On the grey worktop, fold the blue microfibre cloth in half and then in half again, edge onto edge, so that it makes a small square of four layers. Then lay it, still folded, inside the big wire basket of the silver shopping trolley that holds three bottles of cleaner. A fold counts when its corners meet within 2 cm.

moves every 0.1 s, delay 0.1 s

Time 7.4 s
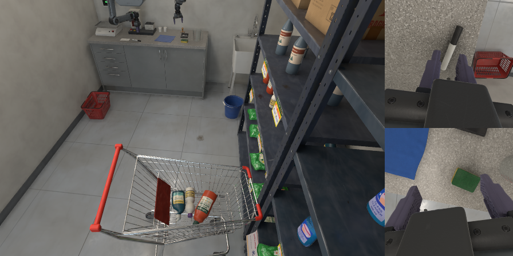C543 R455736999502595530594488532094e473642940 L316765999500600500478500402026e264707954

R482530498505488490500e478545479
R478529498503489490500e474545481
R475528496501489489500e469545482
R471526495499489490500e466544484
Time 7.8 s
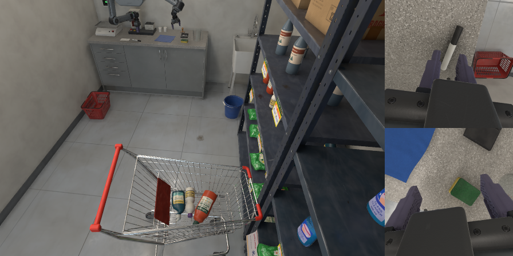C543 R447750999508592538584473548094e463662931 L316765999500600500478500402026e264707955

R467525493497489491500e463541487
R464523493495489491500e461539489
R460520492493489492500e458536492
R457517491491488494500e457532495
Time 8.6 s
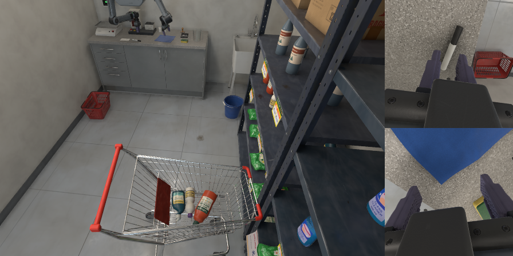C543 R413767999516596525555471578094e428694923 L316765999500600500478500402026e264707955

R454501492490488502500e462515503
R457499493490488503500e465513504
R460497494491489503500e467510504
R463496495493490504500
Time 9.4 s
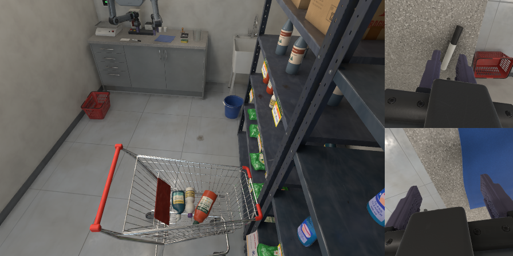C543 R378766999502600503526497597094e397704927 L316765999500600500478500402026e264707954

R491497499498497502500e494501501
R496499499e497500500
hold
hold
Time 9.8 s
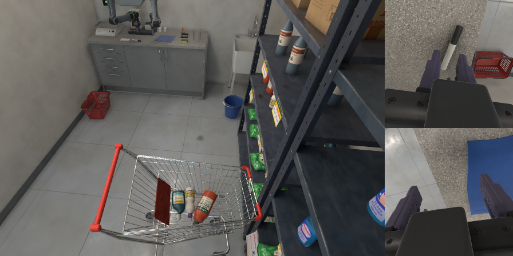C543 R374765999500600500522500598094e395704927 L316765999500600500478500402026e264707954

hold
hold
B501496500
B505487500
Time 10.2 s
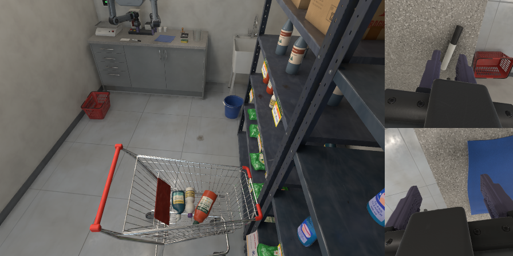C543 R374765999500600500522500598094e396704927 L316765999500600500478500402026e264707954

B509475500
B513463500
B516453500
B519446501
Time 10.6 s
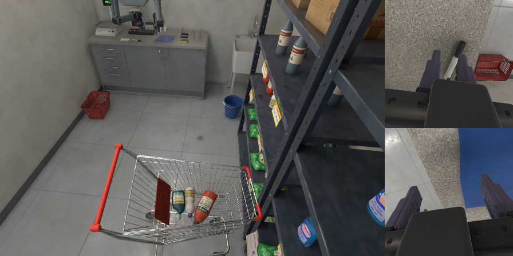C543 R387765999500600500522500598094e406704929 L329765999500600500478500402026e275707957

B520443501
B520443500
B519446500
R499500500 B517451500
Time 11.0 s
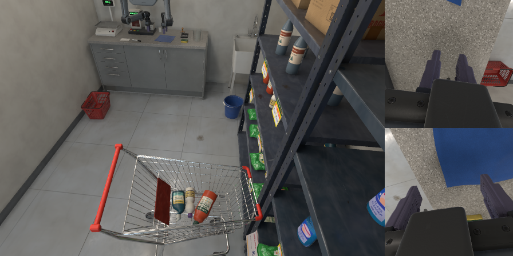C543 R413765999500600500522500598094e431704935 L355765999500600500478500402026e300707962

B514459500
B510470500
B506483500
hold
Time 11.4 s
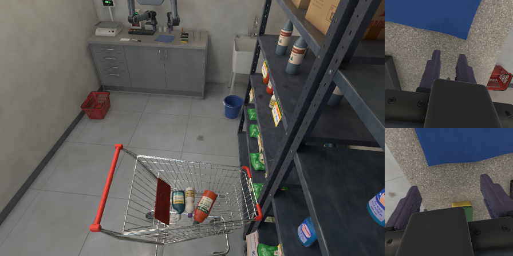C543 R430765999500600500522500598094e450704939 L373765999500600500478500402026e319707967

hold
hold
hold
hold
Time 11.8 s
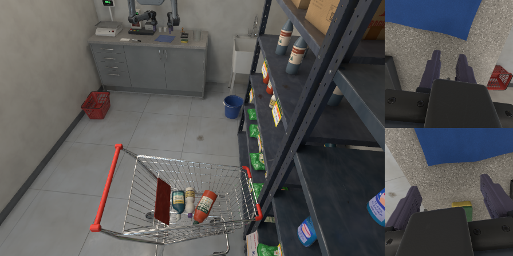C543 R430765999500600500522500598094e452704939 L372765999500600500478500402026e320707967

hold
R495512495500501500460 L501512495
R490524490500501500460 L503525489500501500500
R486535485500501500460 L503536483500502500500
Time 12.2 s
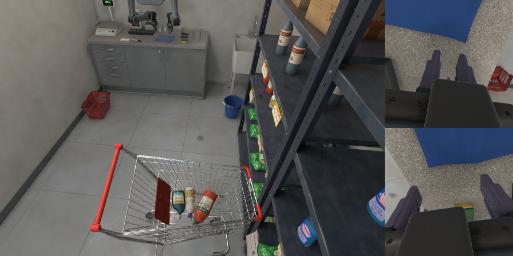C543 R429768999500600500522500597094e453704939 L373768999500600500478500402026e319707967

R485540485500502500500 L505540482500502500500
R489538488500501500460 L503538486
R493531493500501500460 L502531493
R497523498500501501470 L501523497
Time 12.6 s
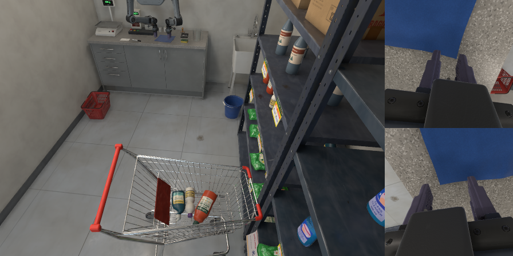C543 R423785999501600500524500597049e460703941 L374785999500600500476500403026e312706972

R499516499 L500516499
R499508500 L500509500500501500500
hold
R500500500
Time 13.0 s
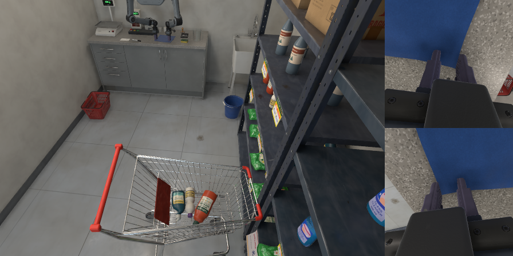C543 R423791999500600500525500597027e459704943 L375791999500600500475500403026e312707975

hold
hold
hold
R500503500 L500503500
R500509500500499499500 L500507500
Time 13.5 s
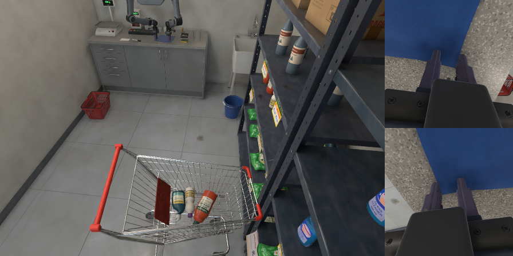C543 R423791999500600500525500597027e459704943 L375791999500600500475500403026e312707975

R500511501 L500506500
R500509501 L500503500
R500506500
R500504500
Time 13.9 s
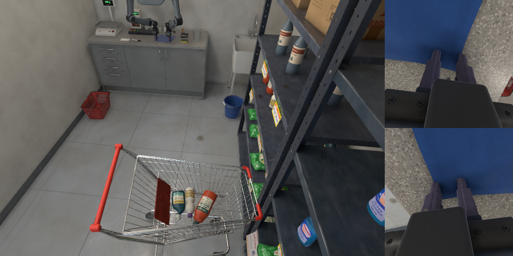C543 R423795999501600500524500597027e460704945 L375793999500600500475500403026e312707976

R500504500 L500501500
hold
R500503500 L499501500
hold
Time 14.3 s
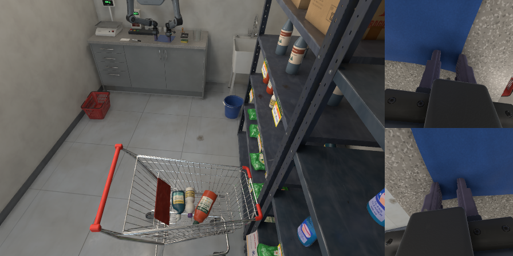C543 R423795999501600500524500597027e460704945 L375793999500600500475500403026e312707976

hold
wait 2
L500501500
hold
L500501501
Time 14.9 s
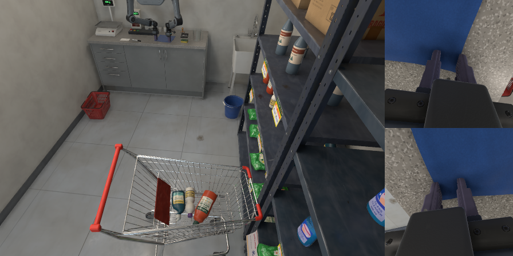C543 R423795999501600500524500597027e460705945 L374794999500600500475500403026e312707976

R500502500
L500501500
R500503499
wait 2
R500503500500500500490 L499500500500500500490
